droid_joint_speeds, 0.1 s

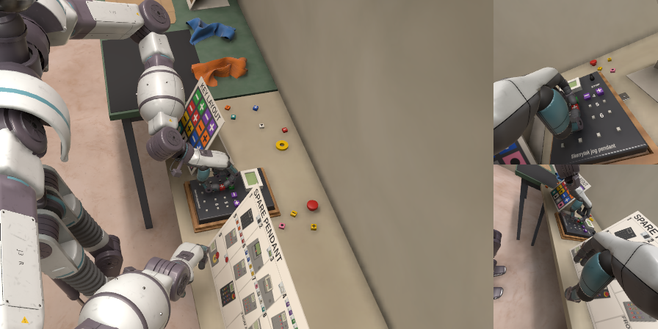R joints 31 90 -74 133 49 -16 3, 310 -293 877, 4 5 -100, 58 81 6, 70, tips 21 13 153, 30 103 155, 6 104 155. L joints 64 40 -109 124 -4 -81 116, 469 28 829, 20 -15 -97, -98 -12 -18, 3, tips 25 -40 133, 28 -72 135, 9 -56 79. Torso joints 569. Base. Camera 275 -1004 2094, 17 65 -74, 97 -24 1

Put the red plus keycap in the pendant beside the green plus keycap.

[0.00, 0.00, 0.00, 0.00, 0.01, 0.01, -0.01, 0.41, 0.000, 0.000, 0.000, 0.000, 0.000, 0.000, 0.000, 0.000, 0.000, -0.02, -0.01, 0.00, -0.03, -0.01, 0.01, 0.00, 1.00, 0.000, 0.000, 0.000, 0.000, 0.000, 0.000, 0.000, 0.000, 0.000, 0.000, 0.000, 0.000, 0.00]
